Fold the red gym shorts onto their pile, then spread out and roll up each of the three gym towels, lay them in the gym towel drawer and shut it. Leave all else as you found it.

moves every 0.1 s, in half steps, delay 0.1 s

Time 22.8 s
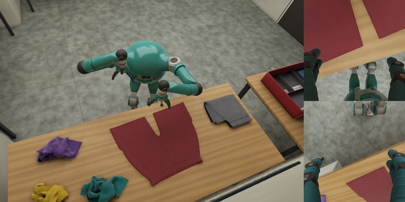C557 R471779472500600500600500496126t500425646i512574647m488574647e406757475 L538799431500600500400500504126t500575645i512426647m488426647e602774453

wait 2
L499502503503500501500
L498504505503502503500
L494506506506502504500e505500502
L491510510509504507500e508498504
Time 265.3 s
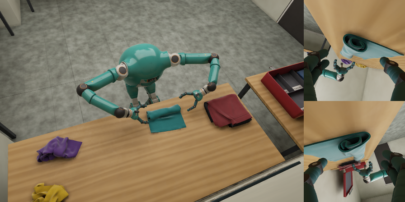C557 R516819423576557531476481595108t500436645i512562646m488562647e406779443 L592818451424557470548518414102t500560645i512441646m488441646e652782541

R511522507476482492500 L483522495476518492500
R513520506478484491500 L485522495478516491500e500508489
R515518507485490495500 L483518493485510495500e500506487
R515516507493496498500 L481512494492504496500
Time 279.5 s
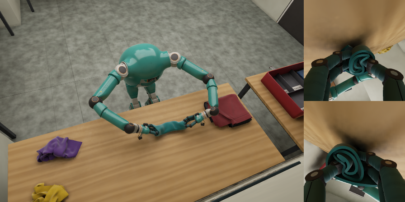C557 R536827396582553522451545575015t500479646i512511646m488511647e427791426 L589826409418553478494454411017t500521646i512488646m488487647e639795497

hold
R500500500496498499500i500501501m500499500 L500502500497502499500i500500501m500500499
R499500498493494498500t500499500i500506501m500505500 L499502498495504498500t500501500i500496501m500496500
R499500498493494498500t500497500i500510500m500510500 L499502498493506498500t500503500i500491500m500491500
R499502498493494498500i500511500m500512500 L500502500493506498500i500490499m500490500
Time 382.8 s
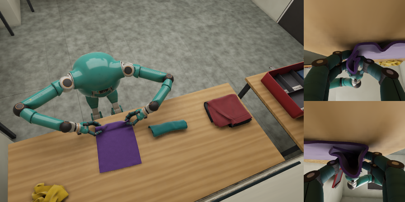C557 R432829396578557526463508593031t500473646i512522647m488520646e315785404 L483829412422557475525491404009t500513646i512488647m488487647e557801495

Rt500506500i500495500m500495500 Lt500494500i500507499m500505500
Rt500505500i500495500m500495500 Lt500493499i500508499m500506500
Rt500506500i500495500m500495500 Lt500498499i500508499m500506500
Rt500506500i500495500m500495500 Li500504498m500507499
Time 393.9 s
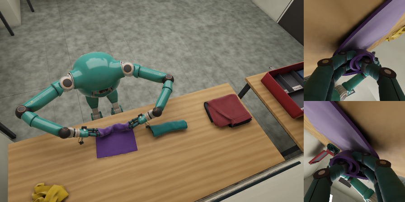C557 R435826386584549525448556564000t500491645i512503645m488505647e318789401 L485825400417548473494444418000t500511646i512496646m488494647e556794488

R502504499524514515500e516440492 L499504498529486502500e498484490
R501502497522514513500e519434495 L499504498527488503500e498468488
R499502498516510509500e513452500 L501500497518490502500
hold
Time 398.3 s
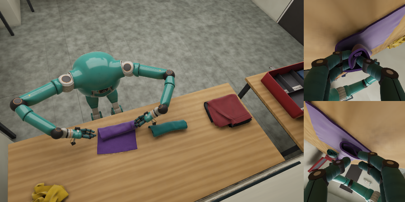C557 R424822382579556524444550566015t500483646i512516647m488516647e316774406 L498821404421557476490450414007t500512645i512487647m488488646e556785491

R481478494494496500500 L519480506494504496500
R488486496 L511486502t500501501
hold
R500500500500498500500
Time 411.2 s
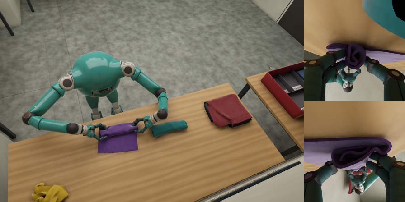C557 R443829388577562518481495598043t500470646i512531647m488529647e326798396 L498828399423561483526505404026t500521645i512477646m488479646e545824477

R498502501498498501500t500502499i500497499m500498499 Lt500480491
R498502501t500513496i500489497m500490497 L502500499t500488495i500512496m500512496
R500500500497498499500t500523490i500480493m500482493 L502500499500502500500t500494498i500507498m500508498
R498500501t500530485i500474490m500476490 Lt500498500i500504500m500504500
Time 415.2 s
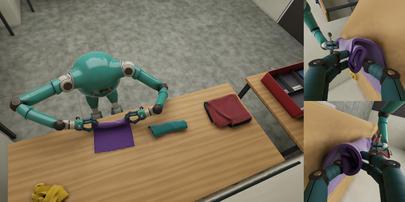C557 R427822399591537521526412541015t500484646i512517647m488515647e305787414 L482822412409537479541588475015t500516645i512483647m488485646e549827492

R499500498532512506500e497514499 L499500498531488508500
R501500497532512506500 L501502497532488507500
R500500500532512506500e500510500 L499498498531488508500
R499498498532512506500i500499500e500510500 L501498497531488510500
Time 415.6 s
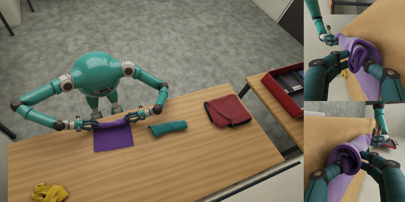C557 R427822398591535522532407516015t500484646i512517647m488515647e305790414 L482822412409535479536593500015t500516645i512483647m488485646e550825493

R499502498532512507500e500514500 L499500498531488510500
R501500497532512506500 L501500497531490508500
R499500498532512506500i500499500e502510499 L502500499531490508500
R499500498532512506500e500516500 L502500499532488507500e503486503
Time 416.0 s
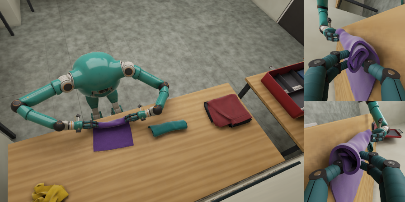C557 R427822398592534522537407490014t500484646i512517647m488514647e305792414 L482822411408534480529592525015t500516645i512483647m488485646e551823493

R501500497530510506500 L499500498532488507500
R501500497532512506500e502510499 L499500498531488508500
R500502500532512507500e497516503 L501504497531488510500
R500500500532512507500 L502500499531488510500
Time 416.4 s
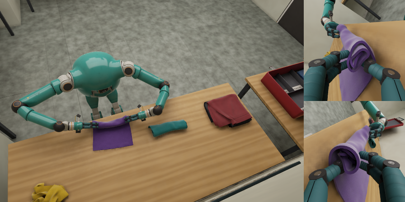C557 R427822397592533522539415465014t500484646i512516647m488514647e305795414 L482822411408533479520585549014t500516645i512483647m488485646e552821493

R499502498532510506500e500512500 L502500499531488508500
R501500497532510506500e498518501 L499500498531490508500
R501498497530512506500i500499500e502512499 L499498498531490508500
R499500498531512508500e499510503 L501500497531488508500e507480502
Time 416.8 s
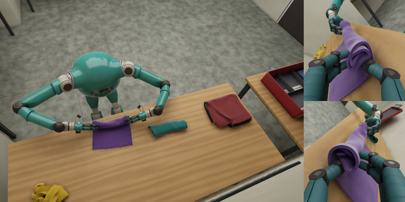C557 R427822397592532522539428443014t500484646i512516647m488514647e305798415 L482822411408532479509572569014t500516645i512483647m488485646e553819494

R500502500532512507500 L500500500531488508500
R499500498532512506500e501510502 L500500500531488508500
R501500497527510505500t500502500 L500502500529490509500
R499500498516506503500
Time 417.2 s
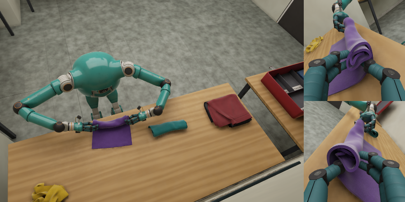C557 R427823397592531521536446424013t500484646i512516647m488514647e304800415 L482822411408531479499554584014t500516645i512483647m488485646e554815494

R500500500 L499500498504498501500
Ri500499500m500499500 L500500500
Ri500498500
hold
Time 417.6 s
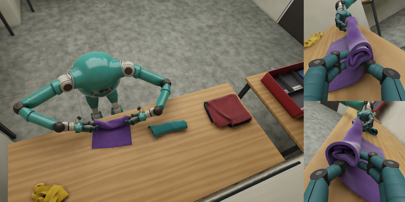C557 R427823397593531521534452420011t500486646i512515647m488514647e304800415 L482822410408531478495548588014t500516645i512483647m488485646e554814494

Rt500501500m500499500
R500500500510504503500e499510503 L499500498510498503500
R499500498524508506500m500498500 L501500497524492506500
R499500498532510507500t500501500e502510499 L501500497532490507500
R501500497534510507500i500499500e500514500 L501502497532490507500
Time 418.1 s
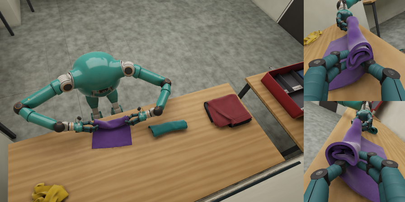C557 R427823396593531521533459415009t500487646i512514647m488512647e304800415 L482822410407531478492540591014t500516645i512483647m488485646e554813494

R499500498534512507500t500501500e501512502 L499500498532488507500
R499500498532512507500e499508503 L499498498532488507500
R500500500532512507500t500501500i500499500 L499500498533490509500
R501500497532512507500m500499500e503496497 L501502497533490509500
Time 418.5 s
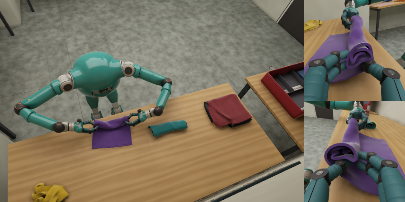C557 R427823396593531521527484405007t500488646i512513647m488511647e304803415 L482822410407531478483516597014t500515645i512483647m488485646e555811494

R501500497532510507500i500499500e500506500 L501502497534490507500
R499500498532510507500t500501500 L501500497532488507500
R499500498533512509500i500499500e498498501 L501500497532488507500
R501502497535512509500m500499500 L501502497532490507500
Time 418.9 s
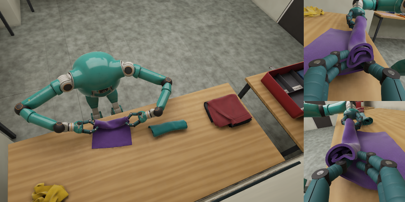C557 R427823396593531521519509402006t500488646i512513647m488510647e305803415 L482822409407531479475490596014t500515645i512483647m488485646e555808493

R501500497534510507500t500501500i500499500 L501500496532490507500e499504496
R499500498532510507500e498500501 L501500497532488507500
R499500498532512507500i500499500e499510503 L501500497532488507500
R499500498532512507500t500501500m500499500 L501500497532490507500e499502496
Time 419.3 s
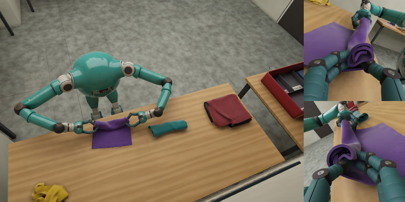C557 R427823395593531521510535407004t500489646i512512647m488510647e305802415 L482822408407531479468465588014t500515645i512483647m488485646e555808493

R501500497532510507500i500499500e501498497 L501502497533490509500e497512497
R501500497532510507500e500506500 L499502498533490509500
R501500497533512509500i500498500 L499500498534488507500
R499500498533514509500t500501500m500499500 L501498497534488505500
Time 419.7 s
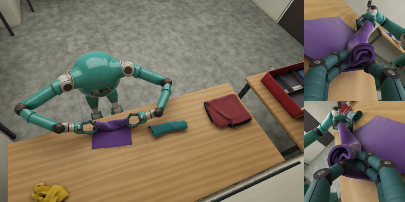C557 R427823395593531521500557418003t500490646i512511647m488509647e305803415 L482822408407530479465442574014t500515645i512483647m488485646e555809492

R500500500533514509500 L501502497534488505500
R502502499534512511500e501494497 L501500497534486505500e502494499
R501502497534512511500t500495500i500504500m500505500 L499500498536486504500e500504500
R501502496533512509500t500492500i500506500m500508500 L499502498536488506500
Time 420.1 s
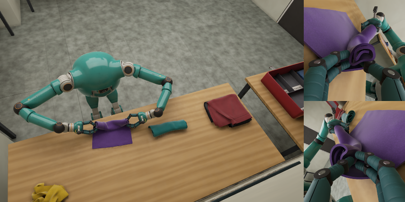C557 R427823395592533520487576436001t500491646i512510647m488508647e305800414 L482822407408532478461424553014t500515645i512483647m488485646e556806492

R501498502488496496500 L500500500487504498500e500496500
Rt500495500i500504500
L501500502
hold
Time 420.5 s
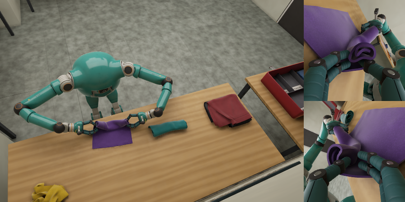C557 R427823395592533520486577437014t500484646i512515647m488515647e305801414 L482822407408532478461424551014t500515645i512483647m488485646e556806492

hold
R497504499488494502500t500493500i500507500m500507500 L503502501491506493500t500501500i500499500m500499500
R495506498476488504500t500488500i500512500m500512500 L504506501480512486500t500506500i500496500m500494500
R494508496472486504500 L506506500475512484500t500511500i500491500m500489500
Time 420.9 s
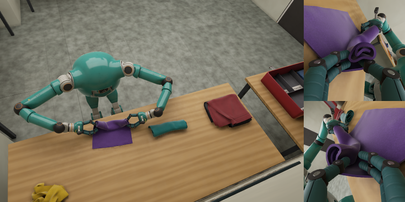C557 R427824395592534520487574434018t500482646i512517647m488517647e305801414 L483823407408534479460426554014t500515645i512483647m488485646e556806492

R495508498470488505500 L507506502475512484500t500513500i500490500m500488500
R495506498469488503500 L505506502475514484500t500509500i500492500
R494506500472486504500 L504506501477514483500
R493508498472486504500 L504506501477512483500
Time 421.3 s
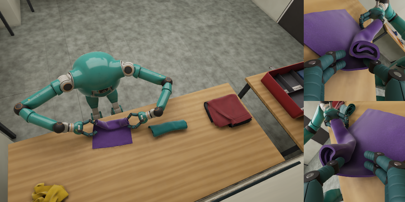C557 R426825394589541521492557418039t500471646i512527647m488528647e306800413 L484824408411541480458443571036t500527645i512474647m488474646e555806491

R493508498472488504500 L507506502477512485500
R491504499475488503500 L510504503479512488500
R489500498479488501500 L514500503481510490500
R486498497481490500500 L514500503484510491500
